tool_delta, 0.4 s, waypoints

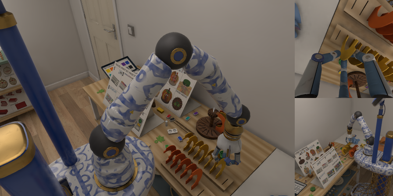R 272 709 490, -1 100 1, -60 -1 80, 19, tips 0 -18 146, 15 9 146, -15 9 146. Base. Camera 821, -4 60 80, 100 6 0

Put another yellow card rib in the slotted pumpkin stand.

R500500500500500500490t500506500i495497500m505497500 B500500500
